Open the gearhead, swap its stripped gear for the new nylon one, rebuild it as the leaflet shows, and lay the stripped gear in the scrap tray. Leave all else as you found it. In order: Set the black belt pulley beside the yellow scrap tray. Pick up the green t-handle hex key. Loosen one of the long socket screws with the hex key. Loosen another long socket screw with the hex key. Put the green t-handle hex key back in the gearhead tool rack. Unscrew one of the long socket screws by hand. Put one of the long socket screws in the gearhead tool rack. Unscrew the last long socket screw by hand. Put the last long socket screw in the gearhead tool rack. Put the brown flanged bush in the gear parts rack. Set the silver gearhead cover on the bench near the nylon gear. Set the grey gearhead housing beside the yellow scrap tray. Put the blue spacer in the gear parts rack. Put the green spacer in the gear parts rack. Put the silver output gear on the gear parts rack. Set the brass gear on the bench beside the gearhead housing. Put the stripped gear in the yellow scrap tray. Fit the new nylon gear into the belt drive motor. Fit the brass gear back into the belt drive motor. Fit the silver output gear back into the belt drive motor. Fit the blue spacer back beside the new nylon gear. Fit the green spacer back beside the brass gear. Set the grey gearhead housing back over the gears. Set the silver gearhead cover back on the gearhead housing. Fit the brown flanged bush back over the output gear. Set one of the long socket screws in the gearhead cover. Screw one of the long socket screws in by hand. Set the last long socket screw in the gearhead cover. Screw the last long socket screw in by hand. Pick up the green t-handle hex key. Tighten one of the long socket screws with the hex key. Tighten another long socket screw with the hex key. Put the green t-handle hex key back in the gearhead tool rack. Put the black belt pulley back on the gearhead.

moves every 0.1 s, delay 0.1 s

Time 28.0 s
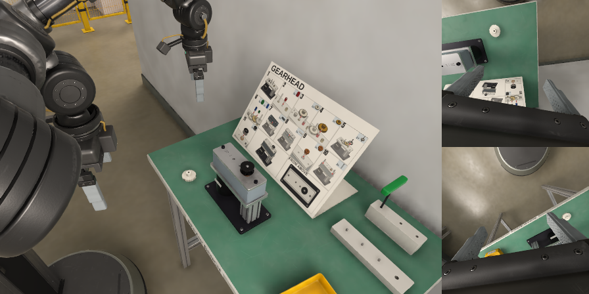C543 R445613344500600500482500598110e459539284 L485620438500600500482500598110e433546470

hold
B500500496
B500500487
B500500473
R500500498 B500500461
L501500497 B500500449
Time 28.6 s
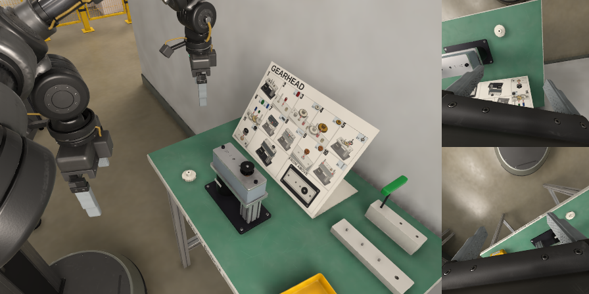C543 R443613339500600500487500599110e456539279 L488621431500600500487500599110e437546466

B500500440
R499500498 L500499498 B500500434
L499499499 B500500428
B500500426
B500500426
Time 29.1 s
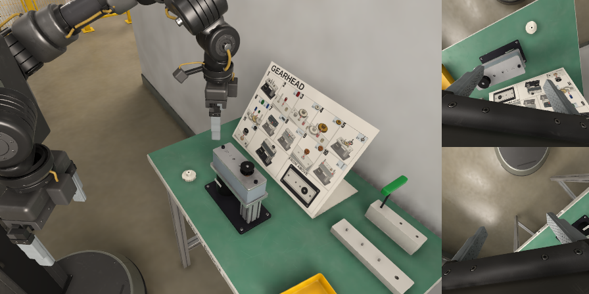C543 R434613316500600500512500599110e433539257 L501620394500600500512500599110e458546443

B500500429
B500500432
B500500439
B500500448
L500500501 B500500461
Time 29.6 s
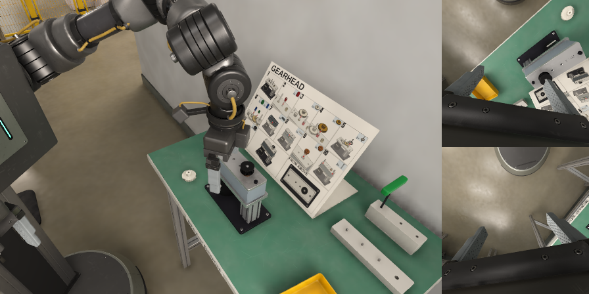C543 R419613296500600500537500593110e402539239 L503620355500600500537500593110e475546412

B500500473
R501499502 L501500503 B500500485
R502500502 L501500503 B503500495
B511500500
B523500501
